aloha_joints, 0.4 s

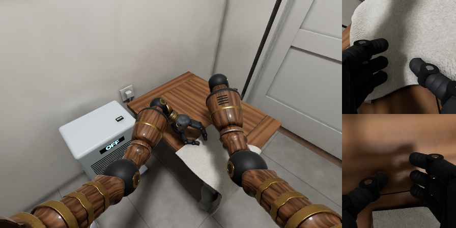R joints 48 -8 52 -27 -97 135, 711 -237 489, 7 -36 -93, -69 -69 22, 25, tips 0 -22 145, 23 21 146, 0 21 146, -23 20 146. L joints 42 -14 45 46 -98 -63, 588 -102 482, -30 -79 -53, -38 61 -69, 25, tips 0 22 145, 23 -21 146, 0 -21 146, -23 -21 146. Torso joints 379. Head 3 46. Camera 131 4 1104, 70 3 -72, 5 -100 0
[0.728, -0.250, 0.782, 0.808, -1.703, -1.101, 0.20, 0.000, 0.022, 0.145, 0.023, -0.021, 0.146, 0.000, -0.021, 0.146, -0.023, -0.021, 0.146, 0.835, -0.141, 0.910, -0.472, -1.698, 2.348, 0.20, 0.000, -0.022, 0.145, 0.023, 0.021, 0.146, 0.000, 0.021, 0.146, -0.023, 0.020, 0.146, 0.379, 0.050, 0.798]

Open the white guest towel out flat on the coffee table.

[0.728, -0.250, 0.775, 0.808, -1.699, -1.103, 0.26, 0.000, 0.029, 0.146, 0.023, -0.021, 0.146, 0.000, -0.022, 0.147, -0.023, -0.021, 0.146, 0.814, -0.116, 1.007, -0.407, -1.658, 2.347, 0.21, 0.000, -0.023, 0.145, 0.023, 0.021, 0.146, 0.000, 0.021, 0.146, -0.023, 0.021, 0.146, 0.378, 0.050, 0.799]
